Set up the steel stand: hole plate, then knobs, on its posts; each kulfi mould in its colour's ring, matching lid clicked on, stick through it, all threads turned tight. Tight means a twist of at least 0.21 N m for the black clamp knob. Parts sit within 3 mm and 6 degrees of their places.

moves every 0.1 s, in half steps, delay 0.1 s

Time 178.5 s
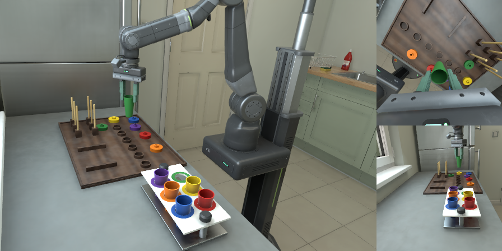C523 R455586499500600501403500524040e536482508

R567492406497494499500
R567494406499494498500
R565494405499494498500
R565496405499492498500
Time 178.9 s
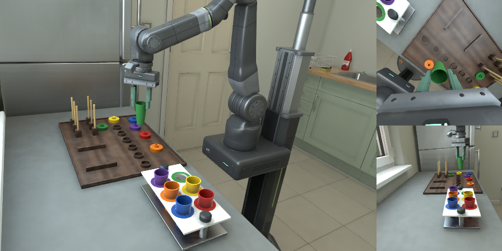C523 R469585478500600501402500520040e545480505

R565494405498492501500
R567494406498494501500
R567494406497494499500
R565494405499492498500
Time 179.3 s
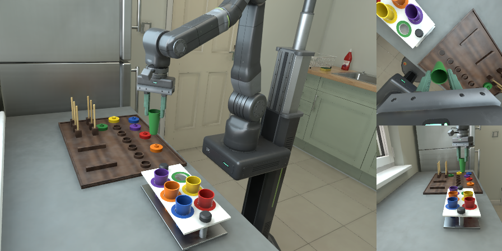C523 R484584458499600500401499514040e551479502

R564494404499492498500
R565496405499494498500
R562500409497494499500
R558504414497494499500
